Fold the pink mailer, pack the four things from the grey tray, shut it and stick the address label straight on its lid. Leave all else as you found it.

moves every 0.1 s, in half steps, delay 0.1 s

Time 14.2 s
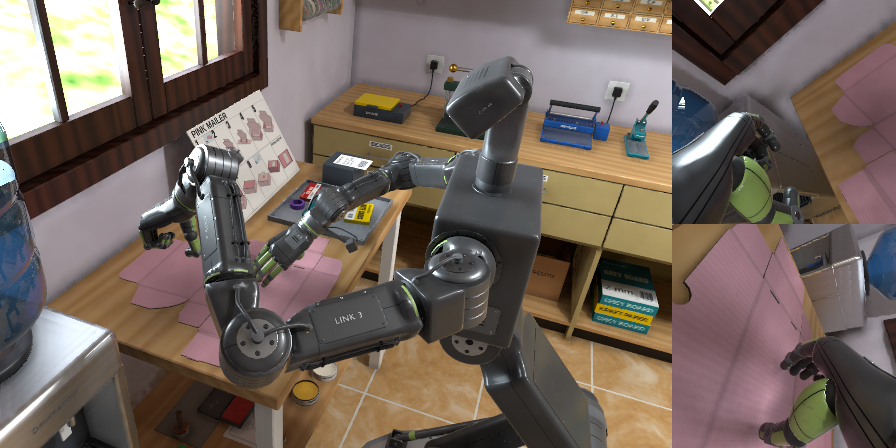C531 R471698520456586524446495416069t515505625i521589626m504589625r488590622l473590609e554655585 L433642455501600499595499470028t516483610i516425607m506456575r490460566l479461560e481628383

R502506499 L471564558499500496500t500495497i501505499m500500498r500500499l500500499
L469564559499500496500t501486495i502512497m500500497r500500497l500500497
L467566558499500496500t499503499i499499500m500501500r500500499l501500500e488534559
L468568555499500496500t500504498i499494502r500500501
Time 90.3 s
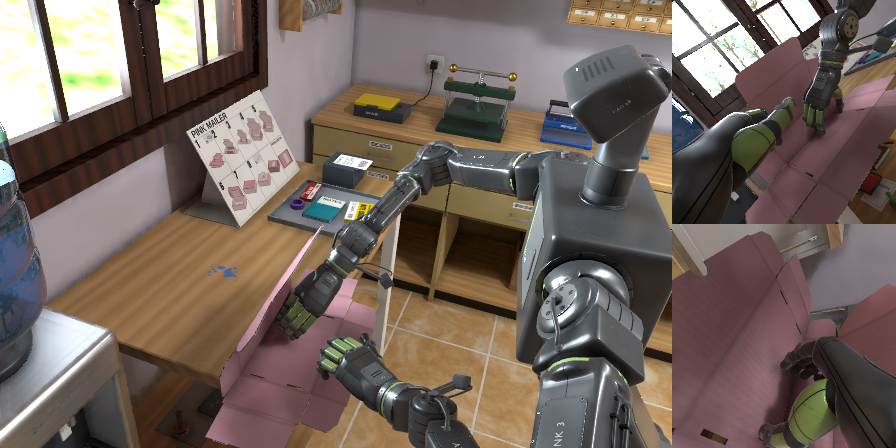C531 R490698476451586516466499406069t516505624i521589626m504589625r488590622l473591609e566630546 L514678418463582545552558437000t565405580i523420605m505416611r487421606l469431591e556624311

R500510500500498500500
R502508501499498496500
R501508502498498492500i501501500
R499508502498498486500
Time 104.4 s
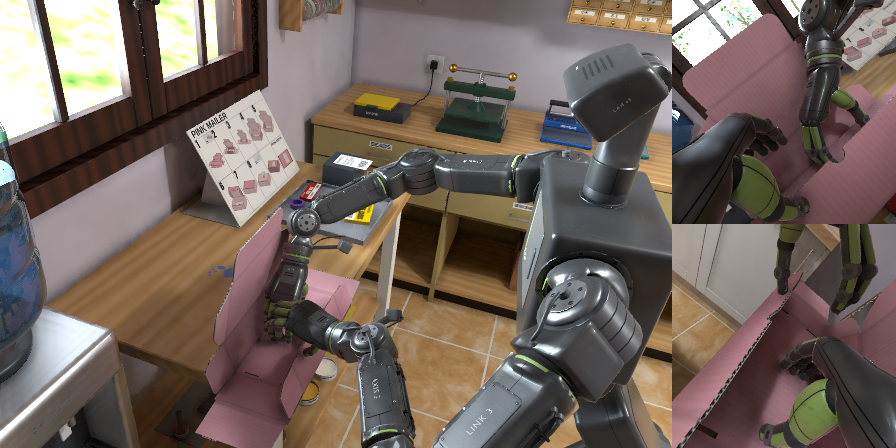C531 R486700477501600498472498404070t515504624i521590625m504590625r488590622l473591609e554629532 L490681448457582537563557448067t517493625i521411625m504410625r488410622l472409608e532650342

L556506477512502513500t498500500e546518466
Rt501498501 L541492476502498501500t498501499
L519472474491496490500t498502499
Rm500499501 L503460468484496482500
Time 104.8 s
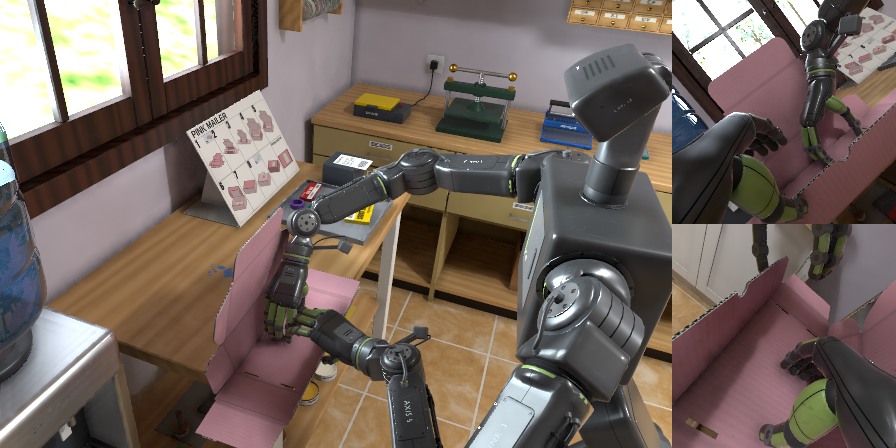C531 R486700476501600498472498404070t514504625i521590625m505589625r488590622l473591609e553629531 L499679443452578540560563450068t515493624i521411625m504410625r488410622l472409608e540653335

L496460464483496478500t500502500
L487468462487496477500
L482478466492496473500
Rt502498499m500500501 L473484466497494470500
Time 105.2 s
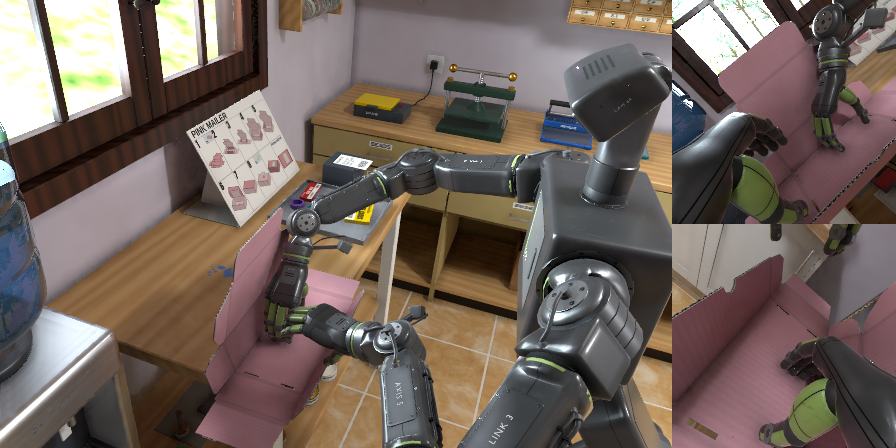C531 R486700476502600498472499404070t514504625i521590625m504589625r488590622l473591609e553629531 L498673434465588531571546447070t514495624i521411625m504410625r488410622l472409608e536641330

L465486464497494470500t501500500
L458490464498494471500
Rm499501501 L455492465498494471500
L448494463497494470500
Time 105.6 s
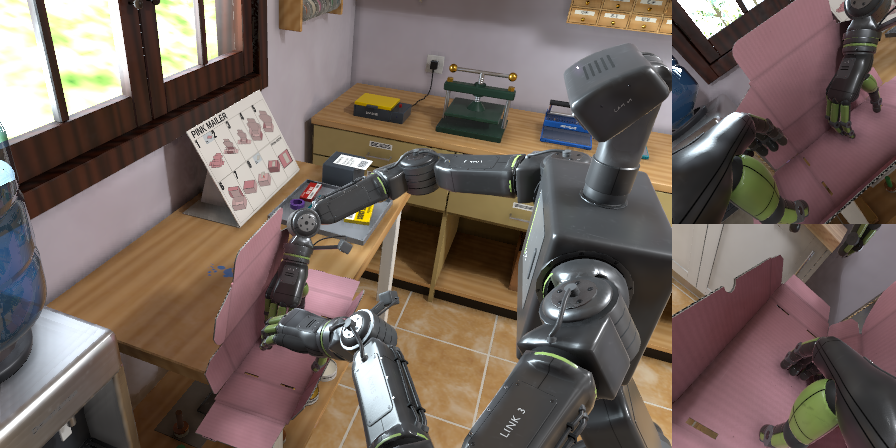C531 R486700476501600497473498404070t514504624i521590625m505589625r488590622l473591609e554630531 L490671426484595528581529450070t515495624i521411625m504410625r488410622l472409608e536631326

L441492463498494471500
Rt503499500 L450494473499496475500
L464498483501498481500
L481498493
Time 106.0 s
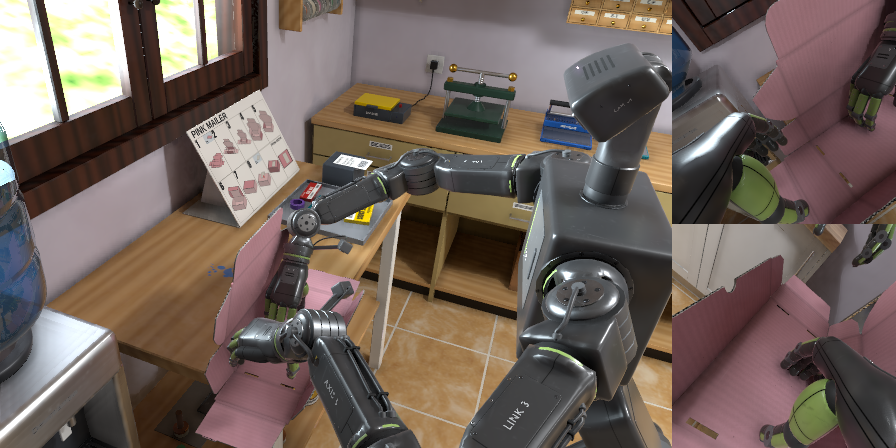C531 R486700476501600497473498404070t514504624i521590625m504589625r488590622l473591609e554630532 L480670419502596527587511452070t515495624i521411625m504410625r488410622l472409608e534626325

hold
Rt503499501 L502498501
Rm499501501
Rt504499501
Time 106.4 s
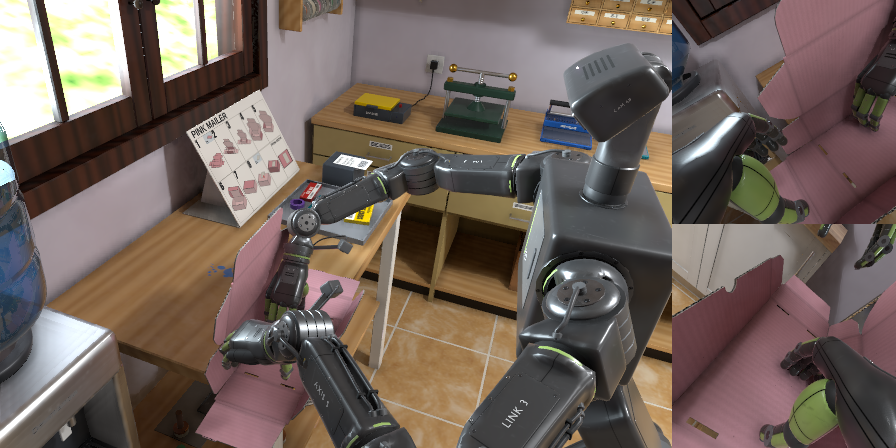C531 R486700476501600497473498404070t514504624i521590625m504589625r488590622l473591609e554630532 L478670418504596527587510452070t515495624i521411625m504410625r488410622l472409608e534625326

L512498507499500504500
Rm500502500 L529498513501502512500
L543500521502502520500e512504490
Rt504498500 L554502528504504528500
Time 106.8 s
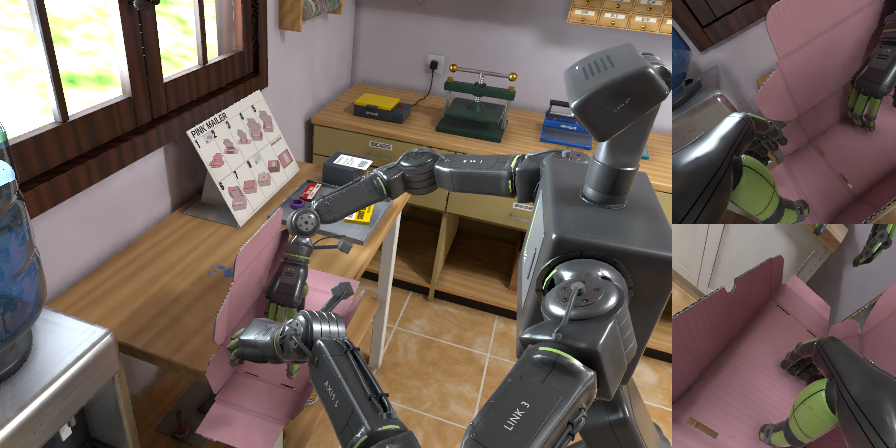C531 R486700476502600498473499404070t515505625i521590625m504589625r488590622l473591609e553629531 L483670421497596528586517452070t515495624i521411625m504410625r488410622l472409608e535626324

L558502533505504530500
L558502533505504530500
Rm499501501 L552504535505504530500
L547506534505504530500
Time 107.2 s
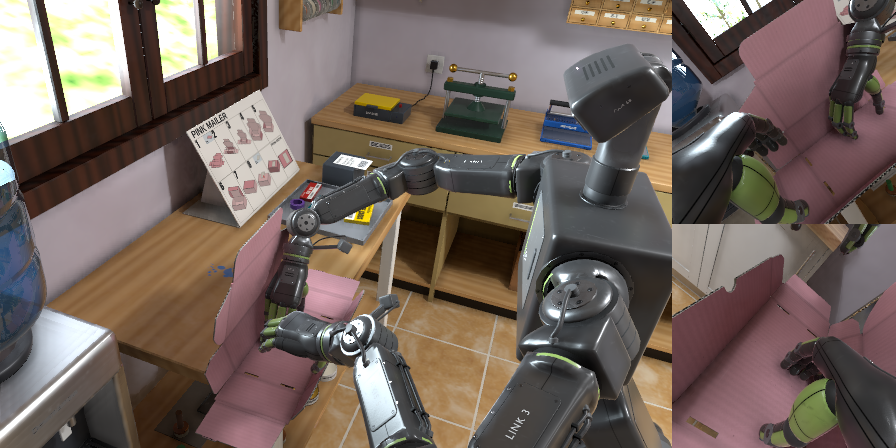C531 R486700477502600498473499404070t515505625i521590625m504589625r488590622l473591609e553629531 L493671427479593531579535450070t515495624i521411625m504410625r488410622l472409608e537630324

L543506533505506532500
Rt504498499 L537506535505506532500
L531512535506504527500
L525520536507502523500e507550525
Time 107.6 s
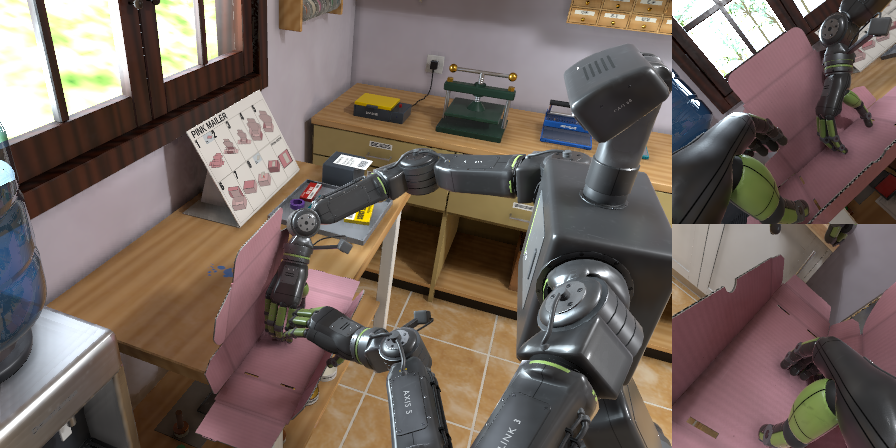C531 R486700477501600498473498404071t516504624i521590625m504589625r488590622l473591609e553630531 L500672434460584536567554449070t515495624i521411625m504410625r488410622l472409608e539640327

L521540538508504519500
L520558540511504516500
L518560532510504514500
Rt502500501 L511546522510504514500
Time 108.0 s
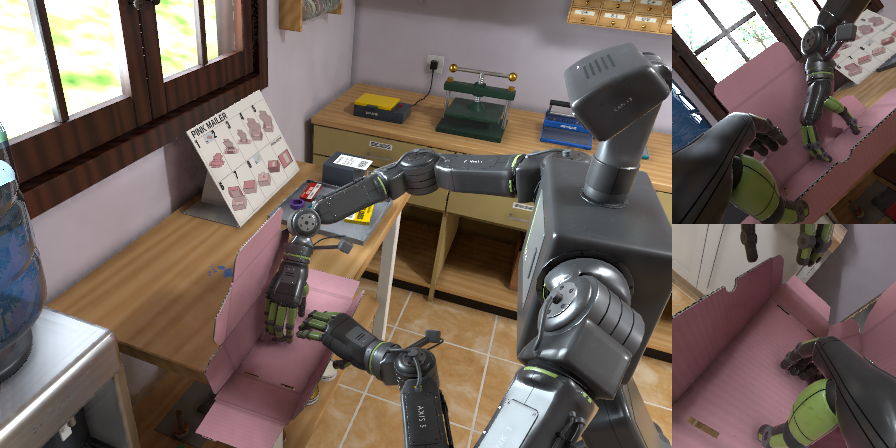C531 R486700477501600497473498404071t516503624i521590625m504590625r488590622l473591609e554630532 L505682442450576542559565452070t515495624i521411625m504410625r488410622l472409608e543652332

Rt501500501 L496520514
L484498511500500500500
L478482511497500497500e471486508
L479480508497500497500
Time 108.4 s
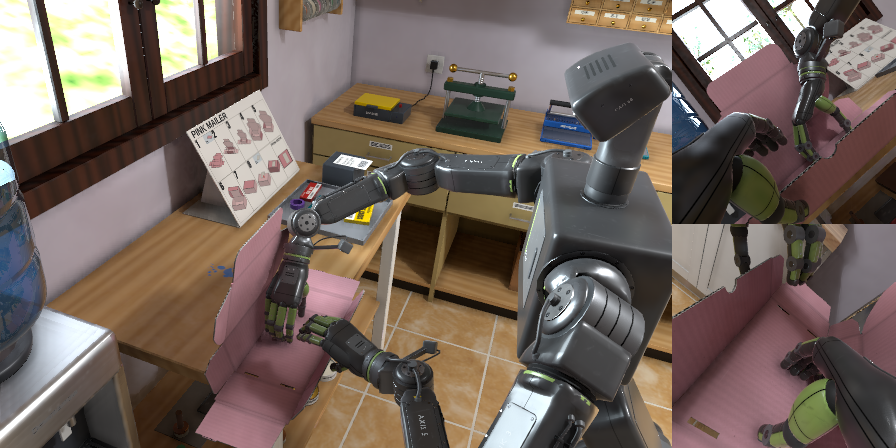C531 R486700477501600498473498404071t516503624i521590625m504590625r488590622l473591609e554630531 L503685445448572545555569453070t515495624i521411625m504410625r488410622l472409608e545658335

Rm500501501 L483482507497500497500
Rt500501500 L483484507494500495500
L479486508494500493500
L472490512494500493500
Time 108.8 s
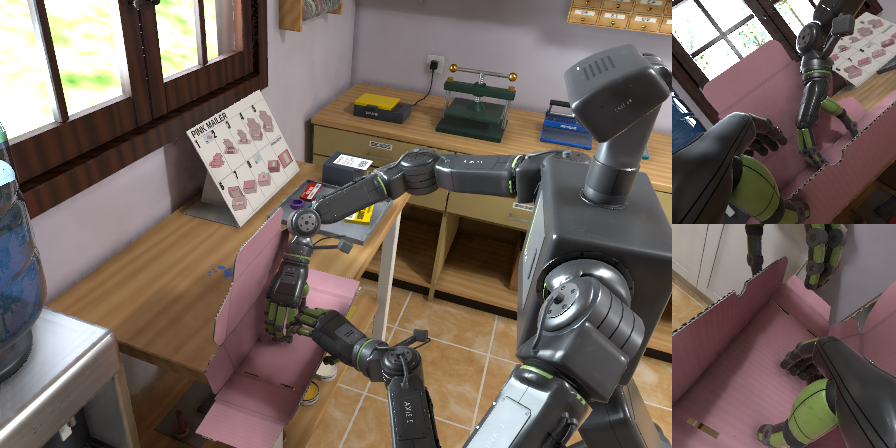C531 R486700477501600498472498404071t516504624i521590625m504590625r488590622l473591609e554630532 L499682447450576543558566451072t516497624i521411625m504410625r488410622l472409608e540655337

L468494513494500493500t499498501
Rt499501500 L467496516494500493500
L467500516494500493500t498496501
L467504514494500493500
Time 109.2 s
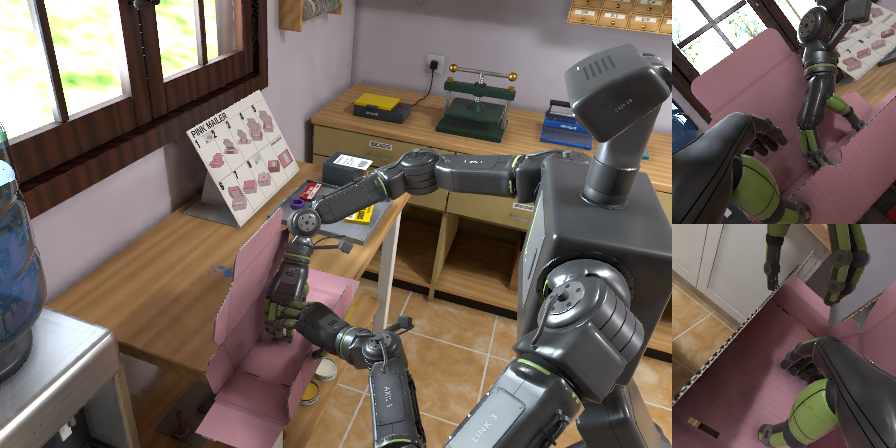C531 R486700477501600497472498404071t516504624i521590625m504590625r488590622l473591609e554630532 L492681449455580539561560448074t516499625i521411625m504410625r488410622l472409608e535652340

L468508513494500493500t498494500
L470512511494500493500
Rt498501501 L472516510494500495500t499493500
Rm501500501 L472520512494500495500e483492520
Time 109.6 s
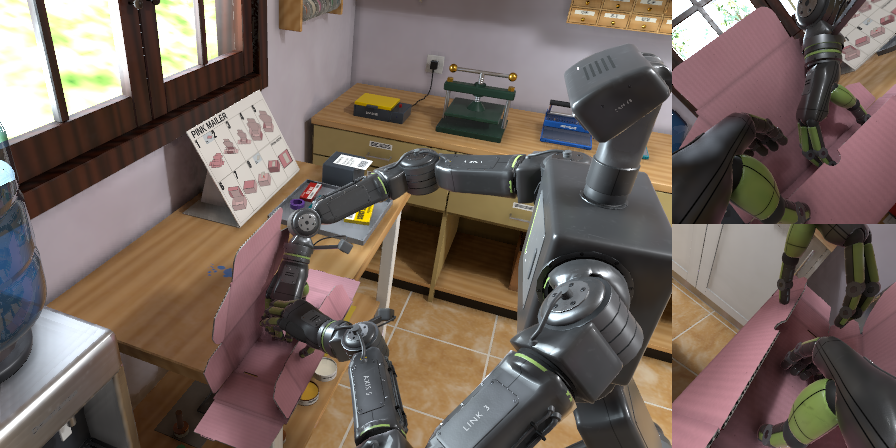C531 R486700477501600497472498404071t516504624i521590625m503590625r488590622l473591609e554630532 L486684452459584536564554446073t515498624i521411625m504410625r488410622l472409608e530650344

L478518511494500495500t498493500
Rt498501500 L483514507t499492500
L490514503
Rm502500500 Lt499491500
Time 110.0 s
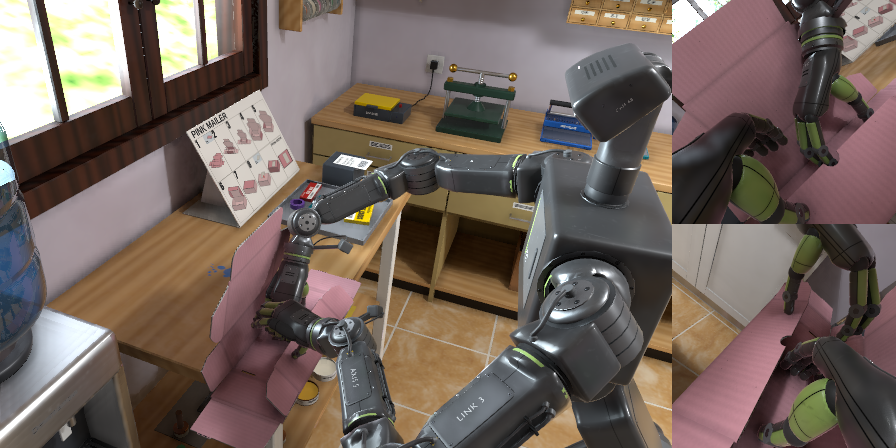C531 R486700477501600498472498404071t515504625i521590625m503590626r488590622l473591609e553629531 L482686453462587533566550444073t515498624i521411625m504410625r488410622l472409608e527649348

Lt499491500
Rt499502499
hold
Lt500493501
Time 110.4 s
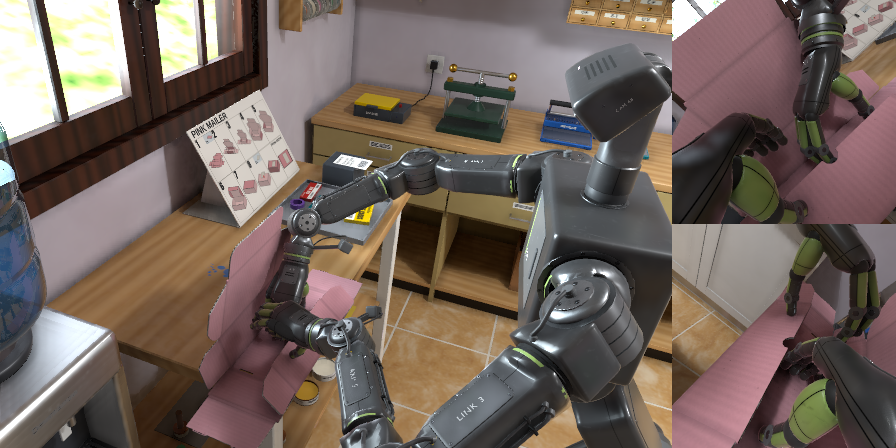C531 R486700477501600498472498404071t514503624i521590625m504589625r488590622l473591609e553629531 L482687453462587532566550444070t514495624i521411625m504410625r488410622l472409608e527649348

hold
Rt500503500
Lt501493501
Rt500503501 Lt501494501
Rt500504501m501500501
hold
Lt502494500
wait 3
Rt501504500m500500501 Lt502495500
hold
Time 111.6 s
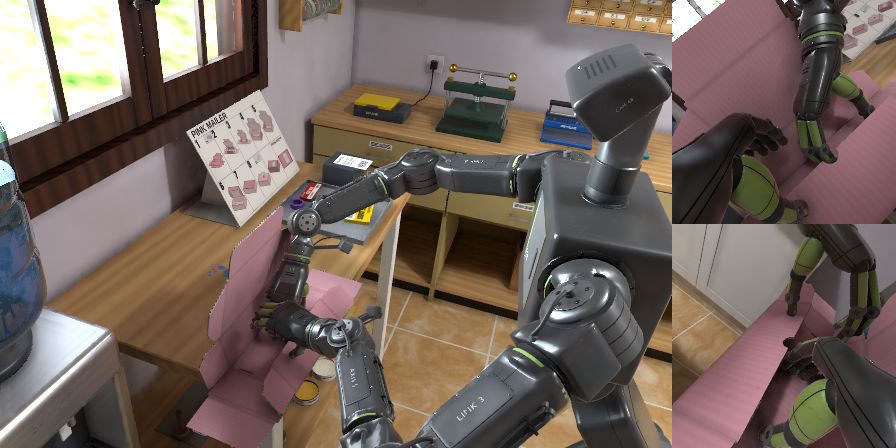C531 R486700477501600498472498404071t515504624i521590625m504590625r488590622l473591609e554630532 L482687453462587532566550444070t515495624i521411625m504410625r488410622l472409608e527649348

hold
Rt501505501
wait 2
Rm500500501
Lt502495501
L499506502
L502496501503504503500
L510486497506506505500
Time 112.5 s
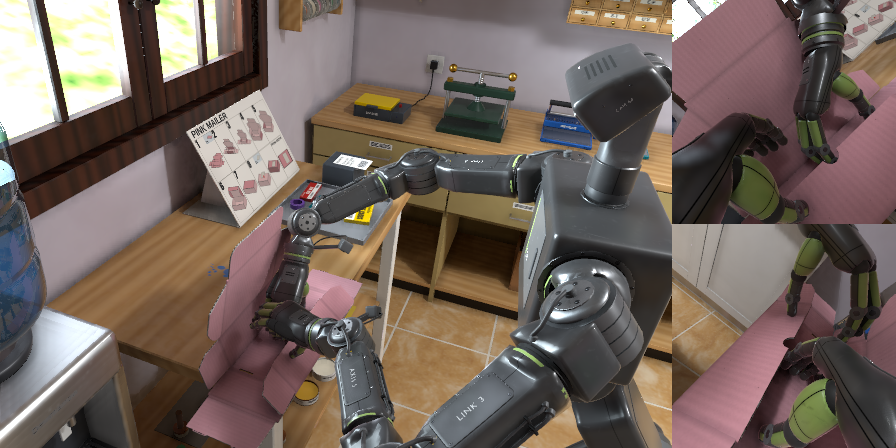C531 R486700477501600498472498404071t515504625i521590625m504589625r488590622l473591609e554630532 L482687453462587532566550444070t515496625i521411625m504410625r488410622l472409608e527649348

L522476491509508510500
Rt501505500 L535474486512508511500
Rm500500501 L546482478512504511500
L550490477512502511500t499498500
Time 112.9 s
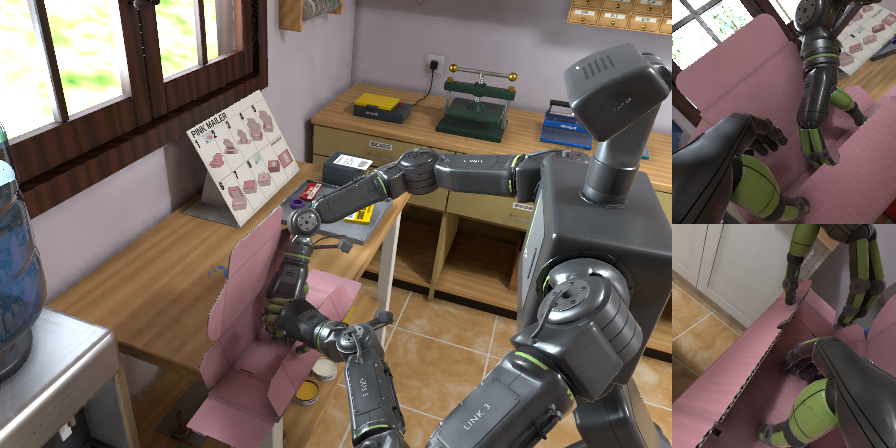C531 R486700477501600498472498404071t515504625i521590625m504590625r488590622l473591609e554629532 L487682451459582540560557443068t517493625i521411625m504410625r488410622l472409608e530649343

Rt501506500 L553500476512500511500t499499500e542520467
L551506475510500512500t499501499
L532496474501498502500t499503499
L509476474491498490500t499504500
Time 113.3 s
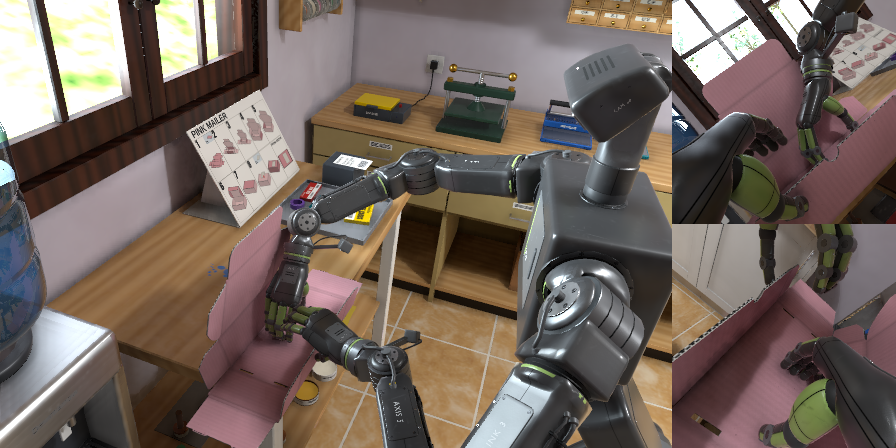C531 R486700477501600498472498404070t515504624i521590625m504590625r488590622l473591609e554630532 L497682446453576545555565448067t516492625i521411625m504410625r488410622l472409608e539653335

Rm500499501 L494460471485496484500t499503500
L487456464484496482500
L484464461486496479500
L480476460489496478500
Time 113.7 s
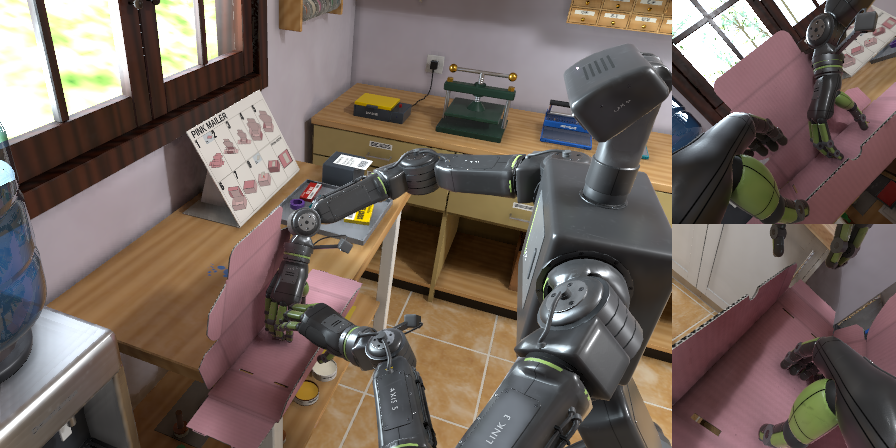C531 R486700477501600497472498404070t515504624i521590625m504590625r488590622l473591609e554630532 L496674438461585536564553443070t515495624i521411625m504410625r488410622l472409608e536643331

L476484461495496476500
Rm499499501 L470490463497496476500
L463492467497496474500
L459492468497496474500
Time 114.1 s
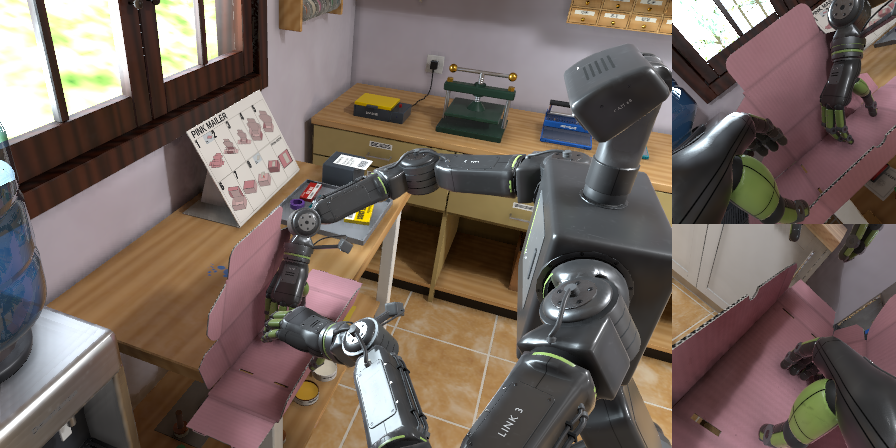C531 R486700477501600497472498404070t515504624i521590625m504589625r488590622l473591609e554630532 L490672430476592531573538444070t515495624i521411625m504410625r488410622l472409608e536632326

Rt501505500 L456490469497494474500
L452492470497494474500
L444492472497496476500
L440494474497496476500e479474514
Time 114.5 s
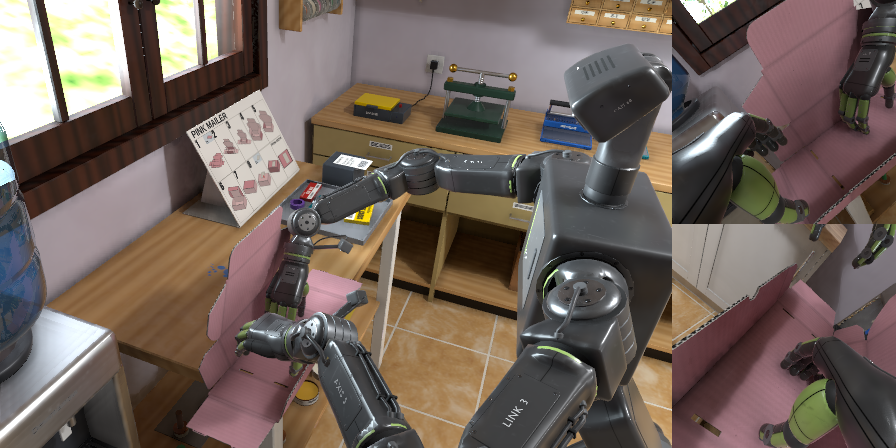C531 R486700477501600497473498404070t515505624i521590625m504589625r488590622l473591609e554630532 L481671423493596528581522446070t515495624i521411625m504410625r488410622l472409608e534625325

L450496479498496480500
L463496486498496486500
L481498493500498492500
hold
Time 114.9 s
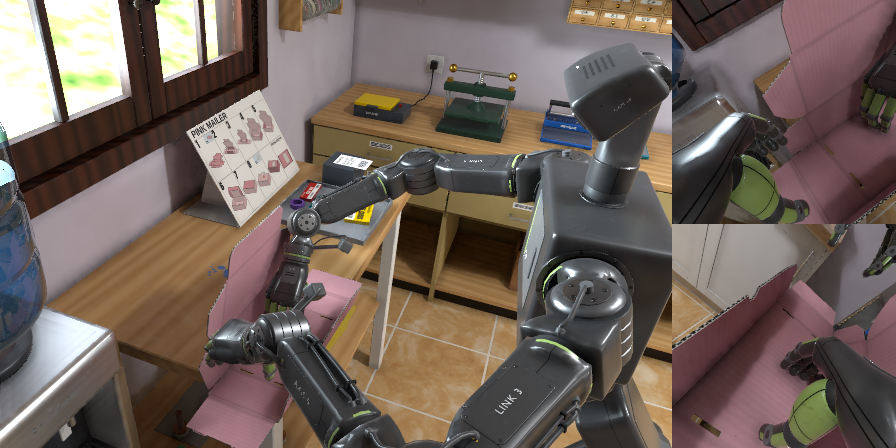C531 R486700477501600497473498404070t515505624i521590625m504589625r488590622l473591609e554630532 L471670418506596527585510448070t515495624i521411625m504410625r488410622l472409608e530621328

L500498500
hold
Rt500504501m500501500 L502500501498500501500
L519504507497500503500
L535508513497500505500
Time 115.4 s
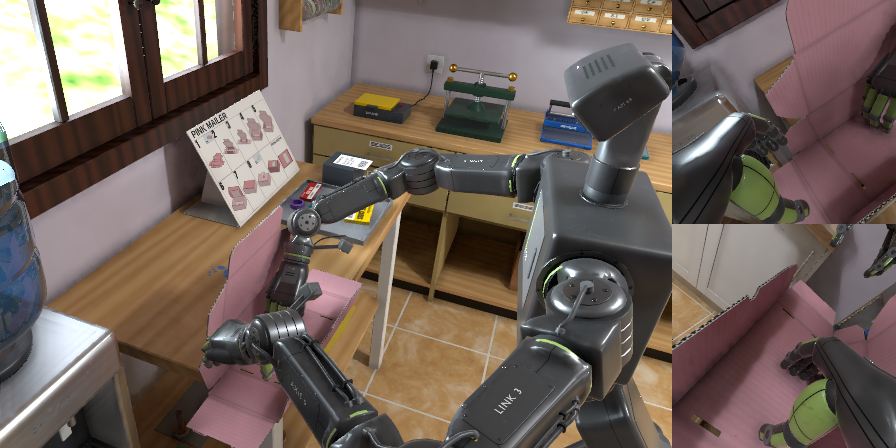C531 R486700477501600497473498404070t515505624i521590625m504589625r488590622l473591609e554630532 L471670418506596527585509448070t515495624i521411625m504410625r488410622l472409608e530621328

L553518516494498508500
L564526519492498509500
L557532519493498510500
L541532513493500510500
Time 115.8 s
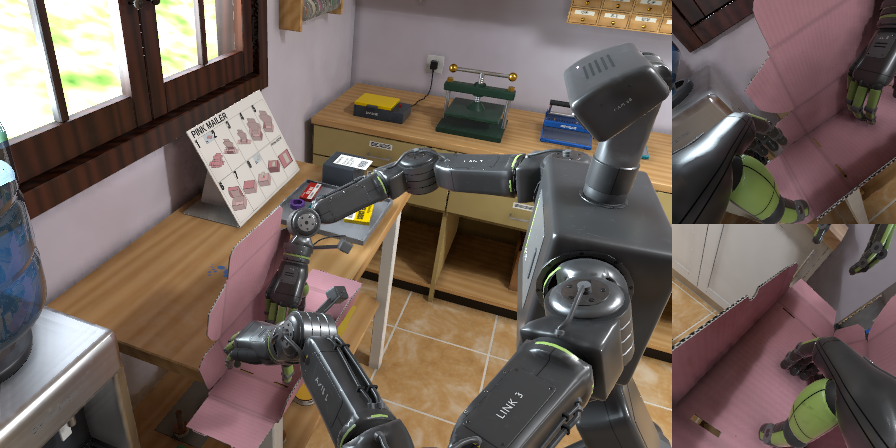C531 R486700477502600498472499404069t515505625i521590625m504589625r488590622l473591609e553629532 L481674421501597523585512448070t515495624i521411625m504410625r488410622l472409608e532623327

L521534508496500507500
Rm500501501 L506536505
L499540502498500501500
Rt500503500 L498540501
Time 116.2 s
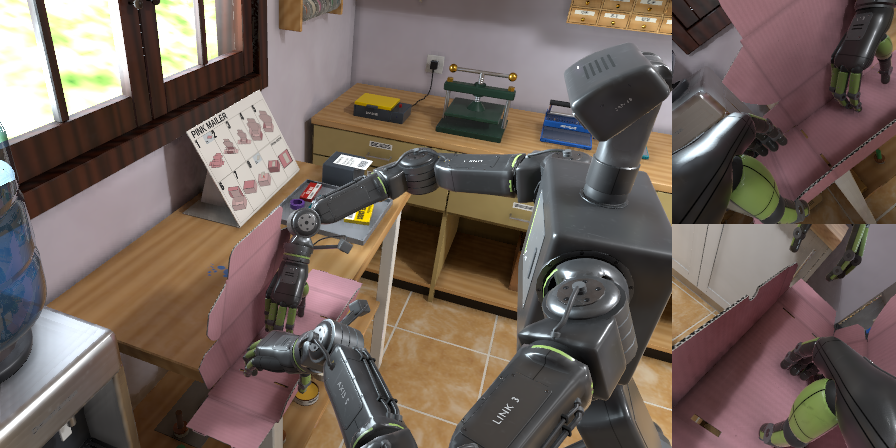C531 R486700477502600498472499404069t515505625i521590625m504589625r488590622l473591609e553629531 L486682423495598520584515448070t515495624i521411625m504410625r488410622l472409608e532628328

L497532503
L495524504
L491510505
Rt500502500 L485500506
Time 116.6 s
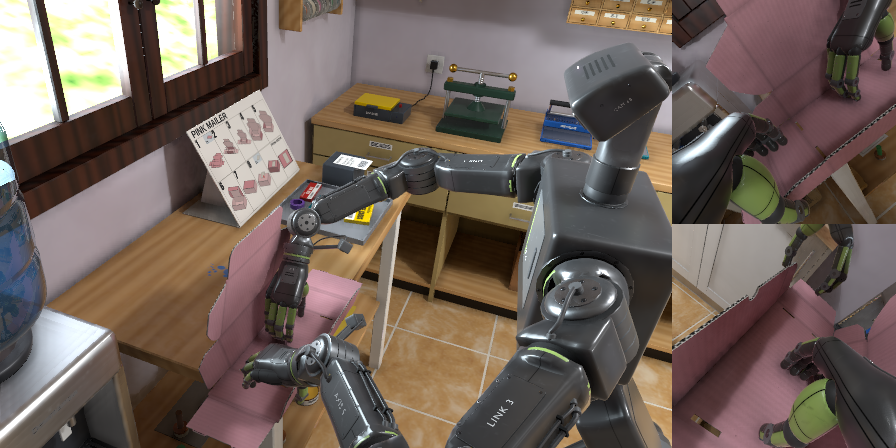C531 R486700477502600498472499404069t515505625i521590625m504589625r488590622l473591609e554629532 L485689423495598519584514448070t515495624i521411625m504410625r488410622l472409608e532631329

L478492511499500498500e483492513
Rm500501502 L471492515
L467494516501502496500
L468494518501502496500
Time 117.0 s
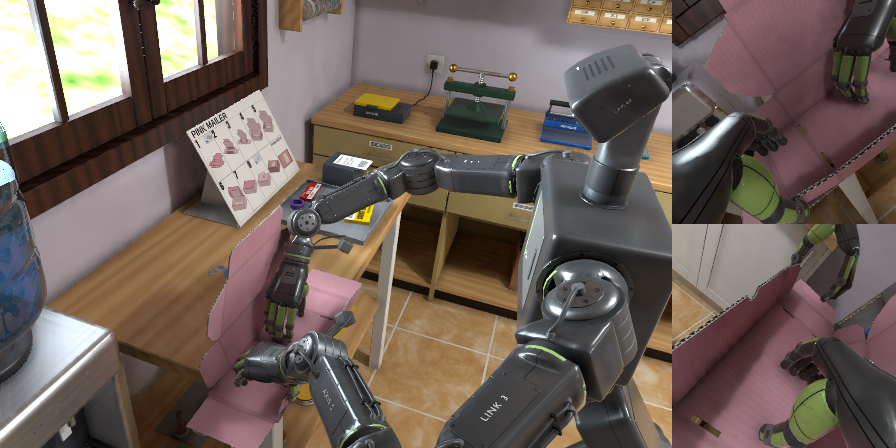C531 R486700477502600498472498404070t515505624i521590625m504589625r488590622l473591609e554630532 L480689425496598519584513448071t515496624i521411625m504410625r488410622l472409608e529630332

L471496521501502496500
L474496526500500494500
Rm500502501 L478496531500500492500
L481496535500502492500t500497500
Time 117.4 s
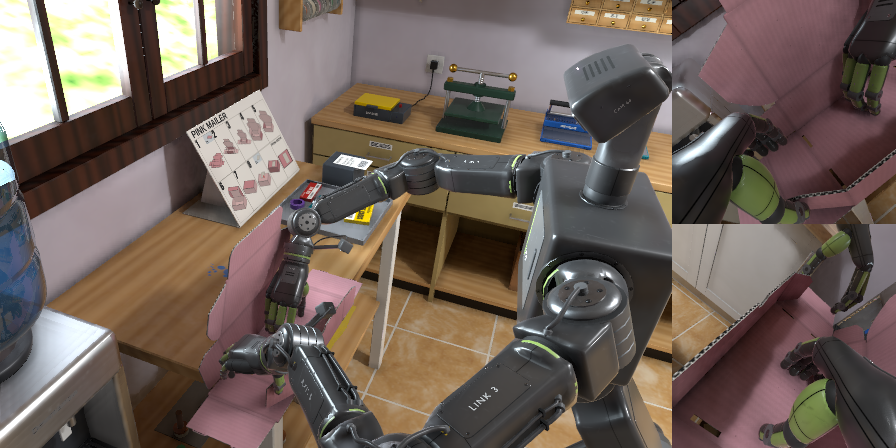C531 R486700477501600497472498404070t515505624i521590625m504589626r488590622l473591609e554630532 L473689429501598520584510447072t515498624i521411625m504410625r488410622l472409608e525630338

L490498536498502492500
Rm500502500 L498496536498502492500
L507496538497500490500t501497500
Rt500502500 L513496536495500489500e481492535
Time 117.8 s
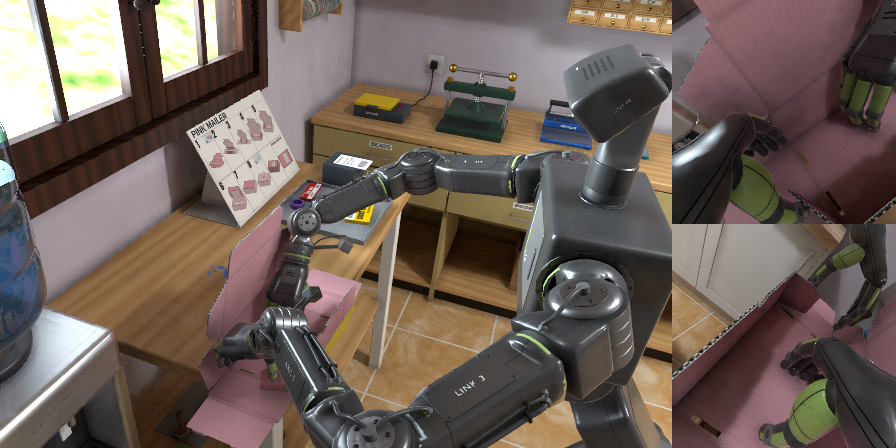C531 R486700477501600497472498404070t515505624i521590625m504589626r488590622l473591609e554630532 L471688436508598519584504446071t514497624i521411625m504410625r488410622l472409608e520630345

L518496534495500491500
Rm499502501 L522496531495502491500t502498501
L527498528493502492500
L528500525493500492500
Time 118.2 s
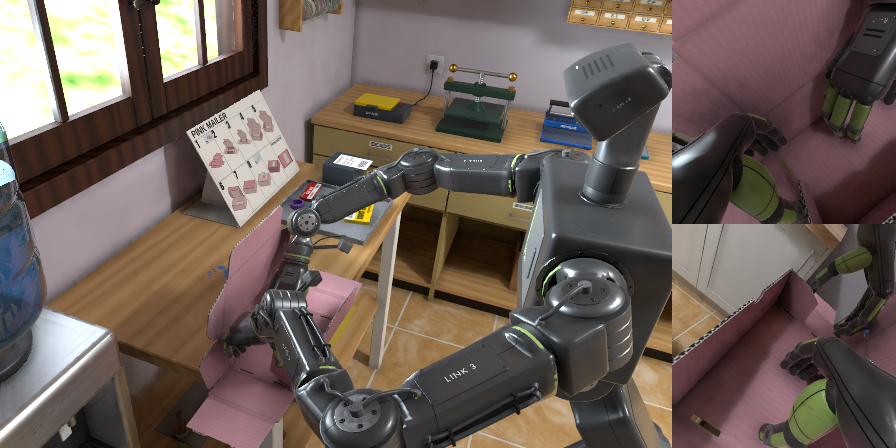C531 R486700477502600498472498404070t515505624i521590625m504589625r488590622l473591609e554629532 L475688443515598515583495445070t514495624i521411625m504410625r488410622l472409608e516629352

Rt500501500 L531504522493500492500
L534508515496500493500t502500500
L528506511496500495500
Rm500502501 L523504506t502501500
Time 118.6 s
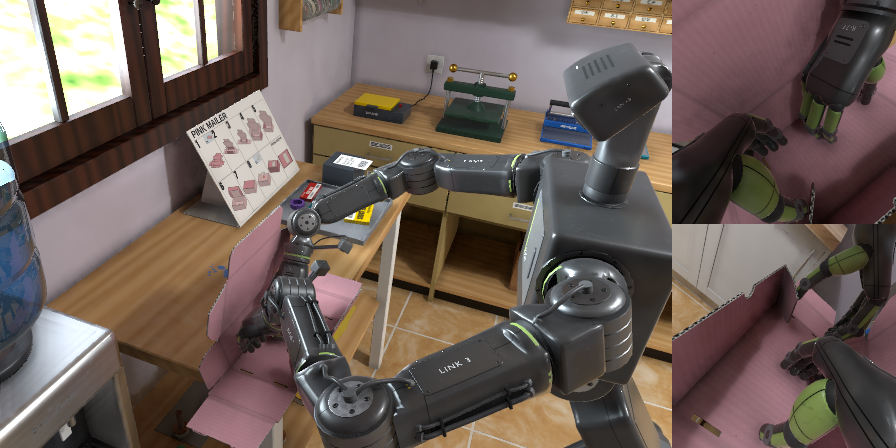C531 R486700477502600498472498404070t515505624i521590625m504589625r488590622l473591609e554629532 L481689448521597511583488445068t515494625i521411625m504410625r488410622l472409608e515630356

L512502505
Rt500501501 Lt502502500
Lt501502499
L502498499
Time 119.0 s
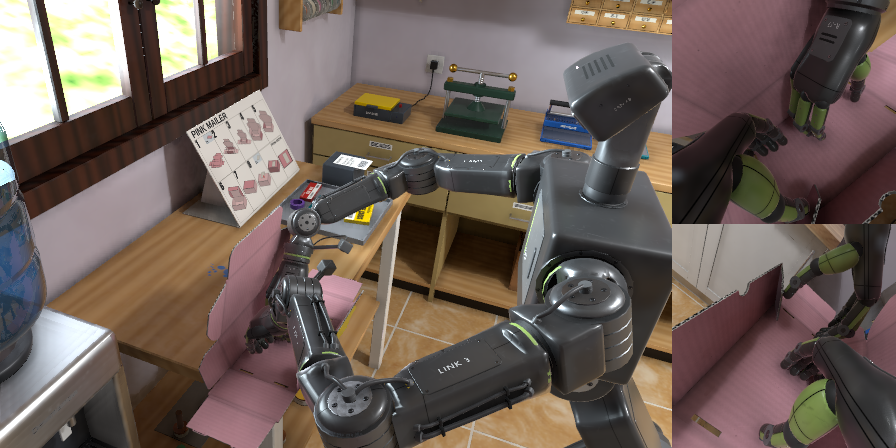C531 R486700477502600498472498404070t515505624i521590625m504589625r488590622l473591609e554629532 L484690449522597510583487445069t516494625i521411625m504410625r488410622l472409608e515630357

Lt501502499
hold
Lt500502500
hold
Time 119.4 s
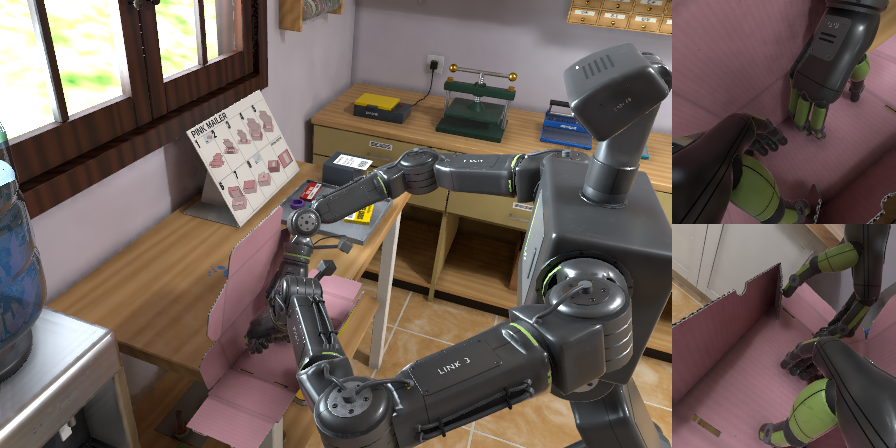C531 R486700477502600498472499404069t515505625i521590625m504589625r488590622l473591609e554629532 L484690448522597510583487445070t516495624i521411625m504410625r488410622l472409608e515630357

Rt500500499 L500498500
L491496498501500502500
L482492495503500503500
Rm500503501 L471490486504500505500
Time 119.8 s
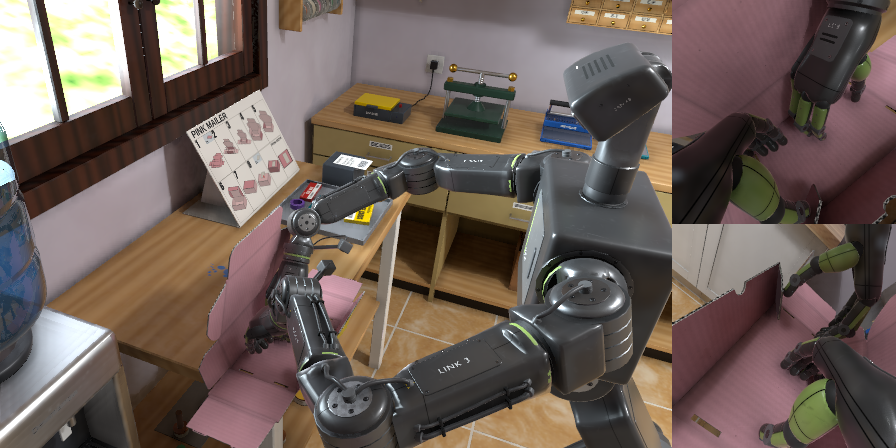C531 R486700477502600498472498404070t515505624i521590625m504589625r488590622l473591609e554629532 L483690448522597510583487445071t516496624i521411625m504410625r488410622l472409608e515630357

L464490475505500509500t499500501
Rt500500501 L463490465508498512500
L469494457508498512500
L476494459507498510500t500499500e514494463
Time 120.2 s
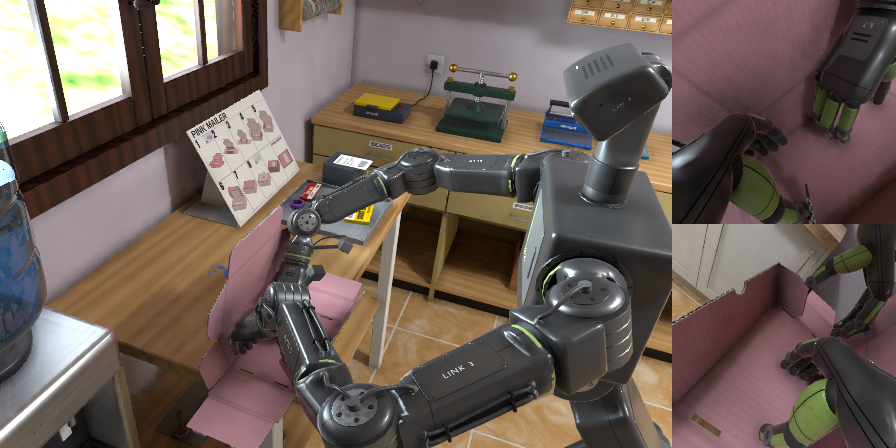C531 R486700477501600497472498404070t515505624i521590625m504589625r488590622l473591609e554629532 L476688444516598514583494445072t515497625i521411625m504410625r488410622l472409608e516630352

Rt500499500 L481492464505498509500
L488476472502500508500
L492458479502500508500
L498454486
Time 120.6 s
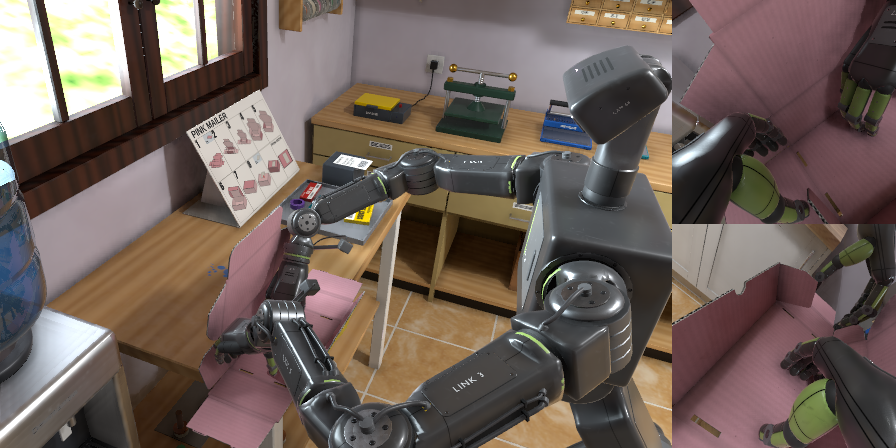C531 R486700477502600498472498404070t515504624i521590625m504589625r488590622l473591609e554630532 L471685436509598518584502446071t515496625i521411625m504410625r488410622l472409608e519628345

L504460491501498502500
L506474498
hold
L501498502
